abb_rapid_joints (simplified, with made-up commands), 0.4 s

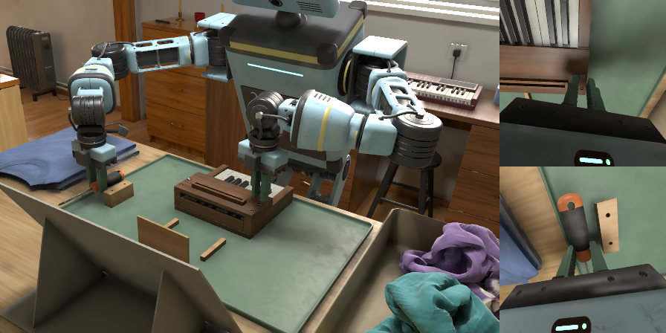R joints 108 45 -92 87 86 -84 -137, 555 -284 46, -2 -1 -100, 2 100 -1, 26. L joints 109 36 -85 116 86 -94 -111, 431 130 108, 0 0 -100, 18 98 0, 16. Torso joints 417. Base. Camera 1267 585 649, -77 -45 -44, -53 85 5
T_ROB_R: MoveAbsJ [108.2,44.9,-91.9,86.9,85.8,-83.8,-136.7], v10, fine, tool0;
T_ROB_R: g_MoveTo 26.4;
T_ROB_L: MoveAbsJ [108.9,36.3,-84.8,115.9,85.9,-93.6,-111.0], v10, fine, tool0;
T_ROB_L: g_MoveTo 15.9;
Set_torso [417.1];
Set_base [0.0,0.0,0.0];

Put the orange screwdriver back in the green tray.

T_ROB_R: MoveAbsJ [105.8,44.4,-92.4,86.1,83.9,-81.4,-137.0], v80, fine, tool0;
T_ROB_R: g_MoveTo 0.4;
Set_base [-0.1,-0.1,0.0];
